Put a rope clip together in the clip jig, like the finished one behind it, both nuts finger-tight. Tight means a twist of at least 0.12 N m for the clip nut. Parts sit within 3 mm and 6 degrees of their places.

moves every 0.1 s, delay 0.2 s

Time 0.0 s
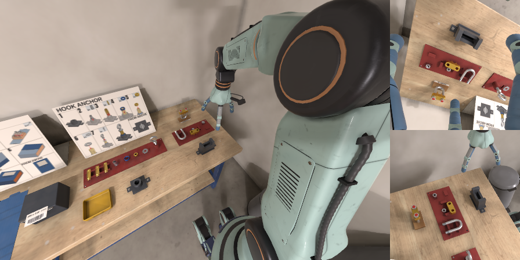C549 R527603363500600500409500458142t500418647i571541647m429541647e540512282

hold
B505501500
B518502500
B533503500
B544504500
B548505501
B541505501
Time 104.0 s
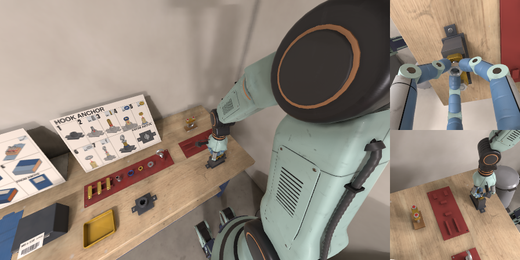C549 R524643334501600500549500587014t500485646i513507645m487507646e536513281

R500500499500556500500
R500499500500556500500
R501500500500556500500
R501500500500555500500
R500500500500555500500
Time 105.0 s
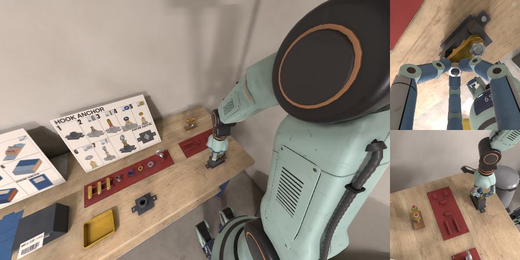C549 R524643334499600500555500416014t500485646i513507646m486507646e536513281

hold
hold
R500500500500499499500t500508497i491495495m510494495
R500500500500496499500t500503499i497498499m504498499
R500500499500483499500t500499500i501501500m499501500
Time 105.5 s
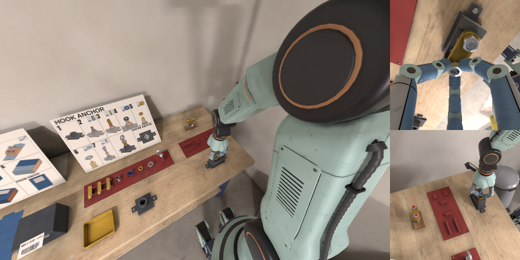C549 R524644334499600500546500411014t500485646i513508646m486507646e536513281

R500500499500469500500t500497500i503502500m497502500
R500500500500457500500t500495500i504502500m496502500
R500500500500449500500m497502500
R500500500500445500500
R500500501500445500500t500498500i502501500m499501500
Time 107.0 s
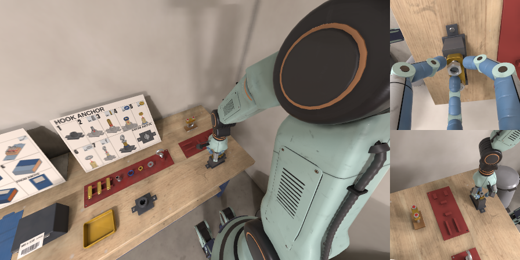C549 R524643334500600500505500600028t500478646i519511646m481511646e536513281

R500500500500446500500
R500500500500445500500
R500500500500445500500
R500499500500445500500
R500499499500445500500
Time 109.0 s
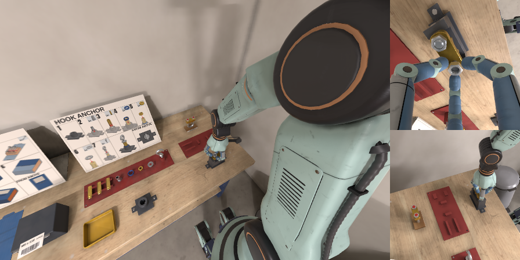C549 R524643334500600500450500413021t500482646i516509646m484509647e536513281

R500500500500530500500t500505498i494497497m507496497
R500500500500543500500t500509496i488494494m512493494
R500500500500552500500t500511494i486492492m514491492
R500500500500554500500i487493493
R500500500500555500500t500510495
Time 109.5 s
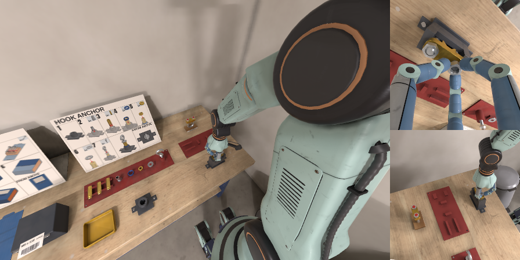C548 R525644334500600500414500449015t500484646i514508645m487508646e537514281

R500500500500555500500
R500500500500555500500
R500500500500555500500
R500500500500554500500
R500500500500555500500
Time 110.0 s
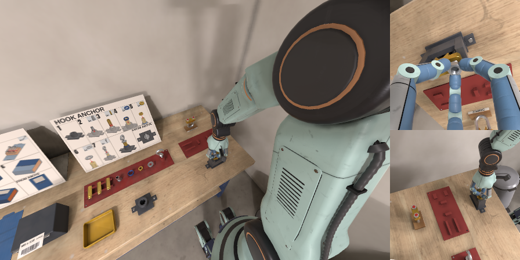C549 R524643334500600500418500557014t500485645i514507645m488507646e536513281

R500500500500556500500
R500500500500556500500
R500500500500556500500
R500500500500555500500
R500500499500554500500
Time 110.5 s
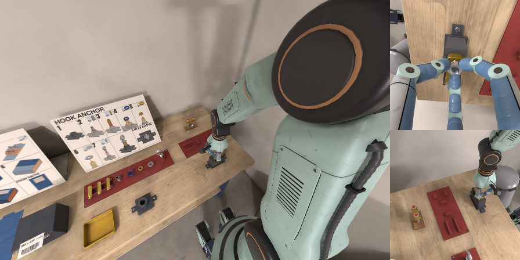C549 R524643334501600500498500600014t500485645i514507645m488507646e536513281

R500500499500555500500
R500500500500555500500
R500500500500555500500
R501500500501556500500
R501500500501554500500
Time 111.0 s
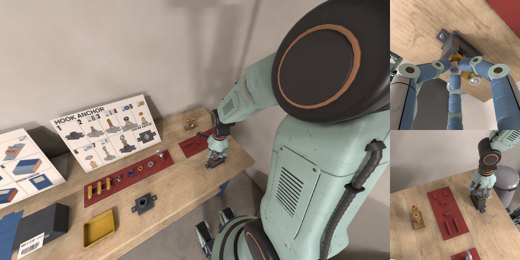C549 R524643334500600499586500552014t500485645i514507645m488507646e536513281

R500500500500554500500
R500500500500556500500
R500500501500556500500
R500500500500554500500i488493494m512491493
R500500500500552500500
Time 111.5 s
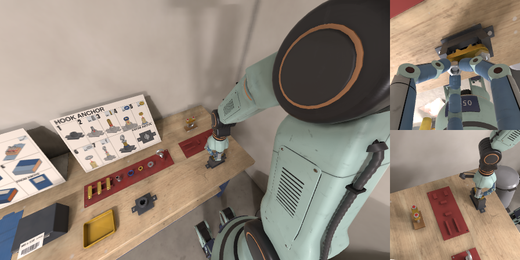C549 R524643334500600500588500453014t500485645i513507645m488507646e536513281

R500500500500533500500
hold
Rt500508496i491494495m510493494
R500500500500500500500t500506497i493495496m508494495
Rt500505498i495496497m506496497
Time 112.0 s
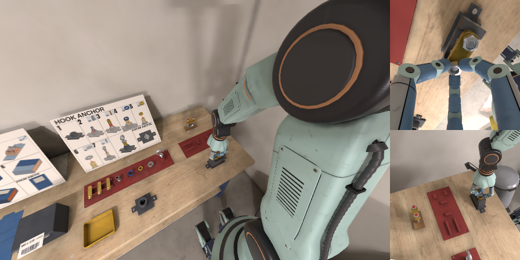C549 R524643334500600500546500411014t500484646i513507645m487507646e536513281

Rt500502499i498499499m502499499
R500500500500496500500t500499500i501501500m499501500
R500500500500483499500t500497500i502502500m497502500
R500500500500469499500t500497500i503502500m497502500
R499500500500457500500
R499500500500449500500t500498500i502501500m497502500
R500500500500446500500i502501501
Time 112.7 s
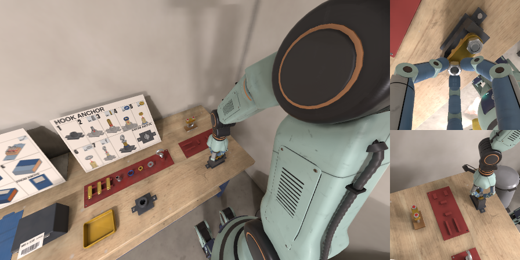C549 R524643334501600500566500425020t500481646i515509645m484508646e536513281

R500500500499445500500t500498501i502501501
R500500500499445500500m499501501
R500500500500445500500
R500500500500445500500
R500500499500445500500
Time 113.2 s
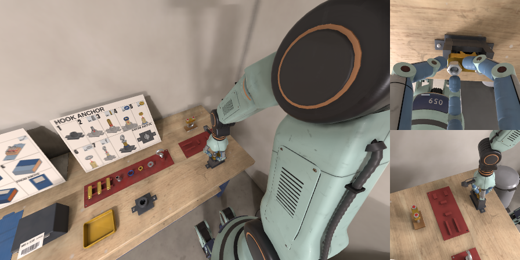C549 R524643334501600500599500516027t500478647i518511646m481510646e536513281

R500500499500445500500
R500500500500445500500
R500500501500445500500
R500500500500445500500
R500500500499444500500
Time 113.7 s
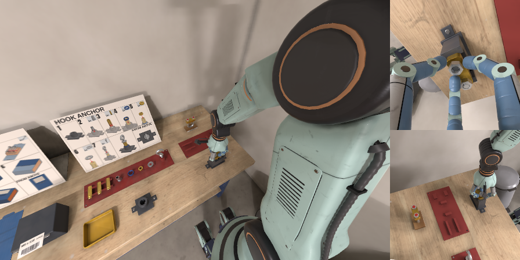C549 R524643334500600501536499593027t500478647i518511646m481511647e536513281

R500500500499445500500
R500500500500446500500
R500500500500445500500
R500500500500444500500
R500500500500446500500
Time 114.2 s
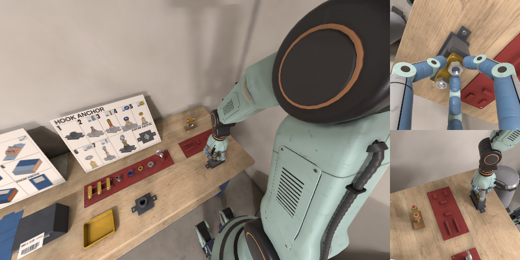C549 R524643334500600500438500578027t500478647i518511646m481511647e536513281

R500500500500445500500
R500500500500446500500
R500500500500445500500
R500500500500445500500
R500500500500444500500
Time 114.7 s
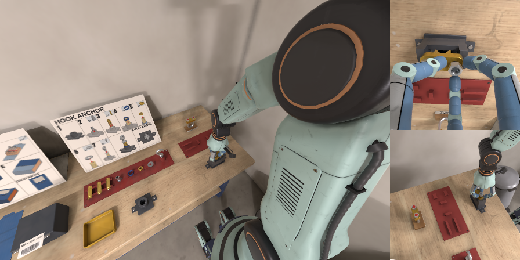C549 R524643334500600500401500485027t500478647i518511646m481511647e536513281

R500500500500448500500
R500500501500469500500
R500500501500489500500
hold
hold
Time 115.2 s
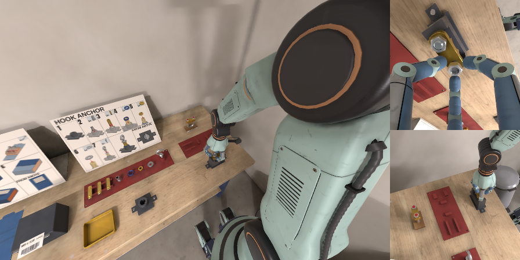C549 R524643334500600499450499414027t500478647i518511646m481511647e536513281

R500500499501501500500t500506500i496498500m505497500
hold
R500500499500501500500t500506500i496498500m505497500
R500500500500504500500t500502499i498499499m503498498
R500500500500516500500t500506497i493496497m508495496
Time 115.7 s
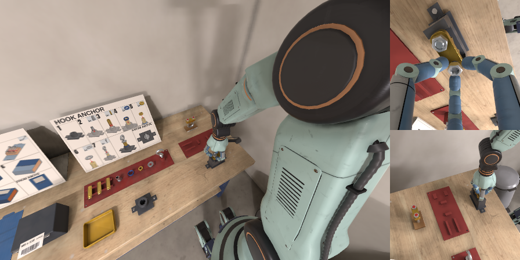C549 R524643334500600500451500413021t500482647i516509647m484509647e536513281

R500500500500531500500t500508496i490494495m510494494
R500500500500543500500
R500500500500551500500t500509496i490495495m510494495
R500500500500554500500t500510495i489494494m511493494
R500500500500554500500t500511495i487493493m512492493
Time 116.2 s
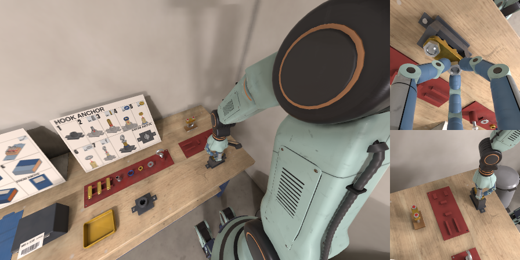C549 R524643334500600500419500441015t500484646i514507646m487508646e536513281

R500500500500554500500m513491493
R500499500500555500500
R500500500500556500500i487493493
R500500499500555500500
R500500499500554500500
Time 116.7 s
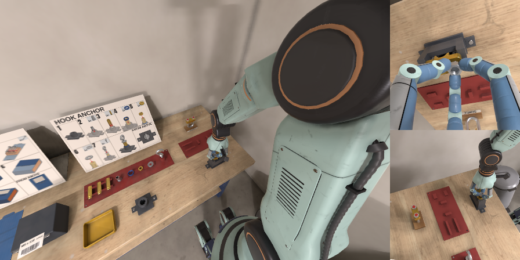C549 R524644334500600500408500539014t500485646i513507646m487507646e536513281

R500500500500554501500
R500500500500556501500
R500499500500556500500
R500499500500556500500
R500500500500555500500
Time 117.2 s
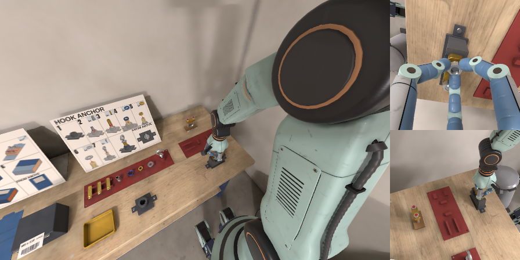C549 R524644334500600500498500600014t500485646i513507646m487507646e536513281

R500500500500555500500
R500500500500555500500
R500500500500555500500
R500500499500555500500
R500500500500555500500i488493494m512492493
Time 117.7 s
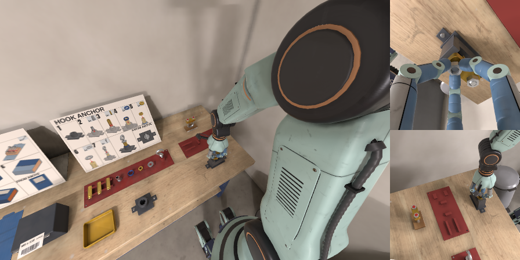C549 R524644334500600500586500552014t500485646i513508646m487507646e536513281

R500500500500555500500
R500500500500555500500
R500500500500555500500
R500500500500555500500
R500500500500551500500t500510495i489494493m511492493
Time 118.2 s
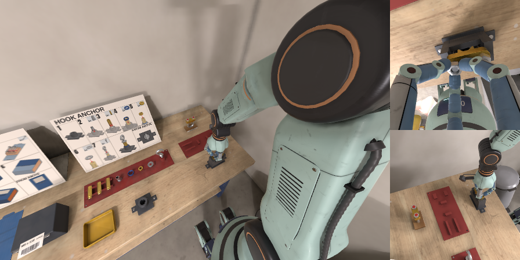C549 R524644334500600500592500462014t500485646i513507646m487507646e536513282

R500500500500532500500i489494494
R500500500500511500500
Rt500509496i490494495m510493495
Rt500508497i492495496m508494496
Rt500506498i494496497m506496497
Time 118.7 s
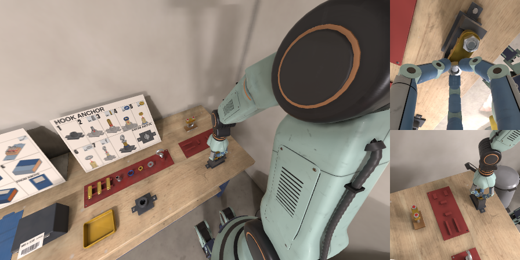C549 R524644334499600500545500411014t500485646i513508646m487507646e536513281

R500500500500499499500t500502499i498499499m502498499
R500500500501496499500t500499500i501500500m499500500
R500500500501484499500t500497500i503501500m498501500
R500500500500469500500t500495500i504502500m496502500
R500500500500456500500
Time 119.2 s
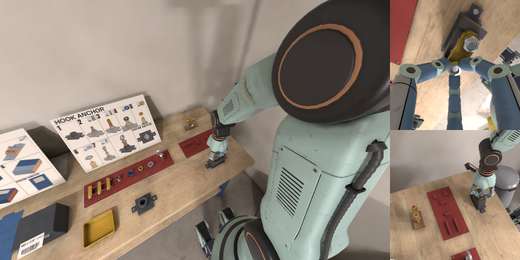C549 R524644334501600501555500416018t500483647i515508646m485508647e536513281

R501500500500448500500m497502500
R500500499500446500500m498502500
R500500500500446500500t500499500i501501501
R500500500500445500500
R500500501500445500500i501501500
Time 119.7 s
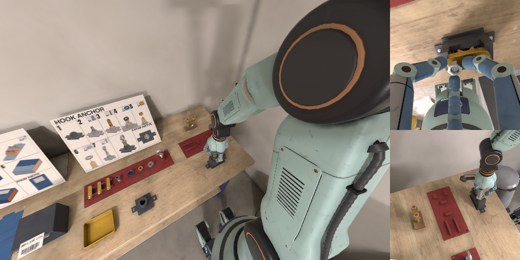C549 R524644334500600501600500496026t500479647i518510646m481510647e536513281

R500500500500446500500
R500500500500446500500
R500500500500445500500
R500500500500445500500
R500500500500445500500
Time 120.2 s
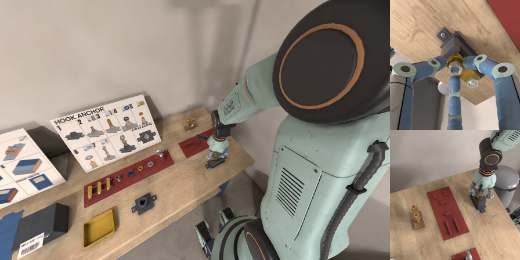C549 R524644334500600501563500578028t500478647i519511646m481511647e536513281

R500500500500446500500
R500500500500445500500
R500500500500445500500
R499500500500445500500
R499500500500445499500
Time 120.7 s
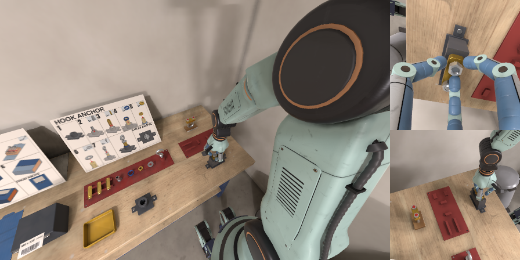C549 R524644334499600500464500593028t500478647i519511646m481511647e536513281

R500500500500446499500
R500500500500445500500
R500500500500445500500
R500500500500445500500
R500500500500444500500
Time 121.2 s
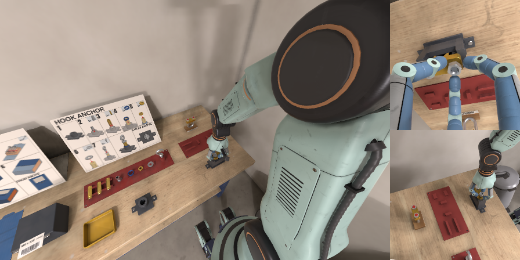C549 R524644334500600500401500517028t500478647i519511646m481511647e536513281

R500500500500445500500
R500500500500445500500
R500500500500449500500
R500500500500468500500
R500500500500488500500
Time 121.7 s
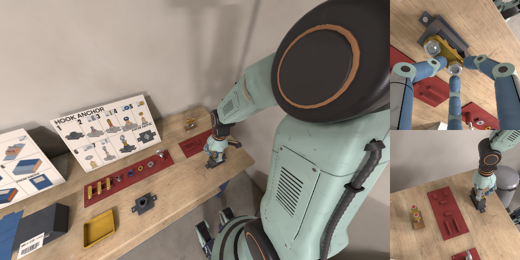C549 R524644334500600499435500424028t500478647i519511646m481511647e536513282

hold
hold
R500500500501501500500t500505500i497498500m504498500
R501500500
R501500500500501500500t500505500i497498500m504498500
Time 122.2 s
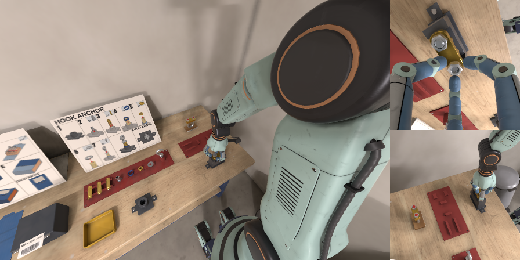C549 R524644334500600500451500413027t500478647i519511646m481511647e536513282

R500500500500504500500t500503500i496498500m504498500
R500500500500516500500t500502499i498499499m503499499
R500500500500530500500t500506497i493496497m508496496
R500500500500543500500t500509496i490495495m510493494
R500500500500552500500t500509496i490495495
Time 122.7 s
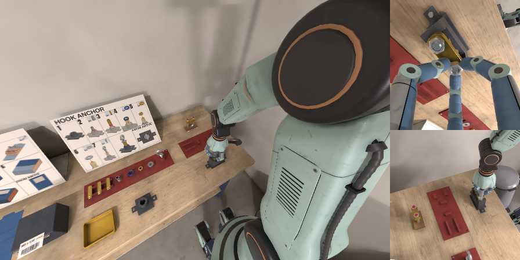C549 R524644334500600500437500423017t500484647i515508646m486509647e536513281

R500500500500554500500t500509496i489494494m510492494
R500500500500555500500t500510495i488493493m512492493
R500500500500555500500t500511495m513491492
R500500500500555500500
R500499500500555500500
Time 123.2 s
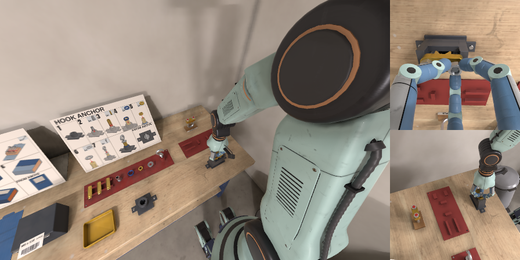C549 R524644334500600500400500510014t500485646i513508645m487508646e536513281

R500499500500554500500
R500500500500555500500
R500500500500556500500
R500500500500555501500
R500499500500555501500
